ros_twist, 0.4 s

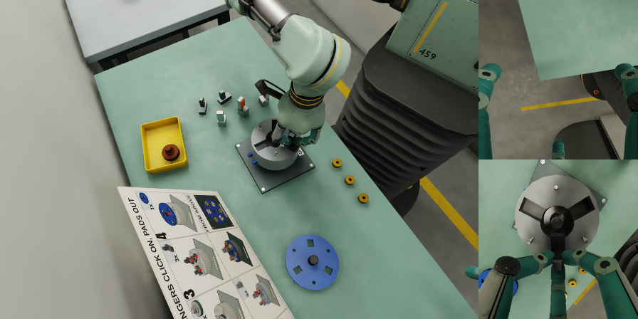R 442 -148 141, 1 -3 -100, -93 36 -2, 7, tips 0 -13 146, 11 6 145, -8 4 145. L 487 304 217, 0 0 -100, 0 -100 0, 142, tips 0 82 147, 71 -41 147, -71 -41 147. Base. Camera 731 3 689, -28 -34 -90, -68 73 -6

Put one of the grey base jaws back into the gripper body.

right_twist: {linear: {x: 0.002, y: -0.001, z: -0.014}, angular: {x: 0.00, y: 0.00, z: 0.00}}
right_gripper: {position: 0.000}
right_thumb: {thumb_x: 0.000, thumb_y: 0.000, thumb_z: 0.000}
right_index: {index_x: 0.000, index_y: 0.000, index_z: 0.000}
right_middle: {middle_x: 0.000, middle_y: 0.000, middle_z: 0.000}
left_twist: {linear: {x: 0.000, y: 0.000, z: 0.000}, angular: {x: 0.00, y: 0.00, z: 0.00}}
left_gripper: {position: 0.142}
left_thumb: {thumb_x: 0.000, thumb_y: 0.000, thumb_z: 0.000}
left_index: {index_x: 0.000, index_y: 0.000, index_z: 0.000}
left_middle: {middle_x: 0.000, middle_y: 0.000, middle_z: 0.000}
cmd_vel: {linear: {x: 0.000, y: 0.000}, angular: {z: 0.000}}
